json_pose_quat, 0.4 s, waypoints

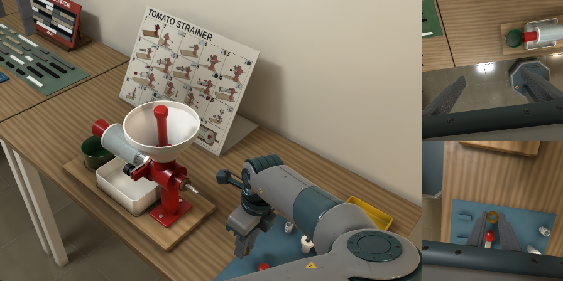R 596 -198 63, 0 9 -100, 100 0 0, 26. L 516 472 441, 0 0 -100, 0 -100 0, 128. Base. Camera 93 -508 888, 58 49 -65, 65 -76 2
{"right": {"position": [0.596, -0.198, 0.063], "rotation": [0.034, -0.708, -0.705, -0.033], "gripper": 0.026}, "left": {"position": [0.516, 0.472, 0.441], "rotation": [0.001, 1.000, 0.000, -0.001], "gripper": 0.128}, "base": [0.000, 0.000, 0.000]}

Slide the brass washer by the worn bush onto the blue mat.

{"right": {"position": [0.597, -0.203, 0.017], "rotation": [0.000, -0.707, -0.707, -0.001], "gripper": 0.000}, "left": {"rotation": [0.000, 1.000, 0.000, 0.000]}}
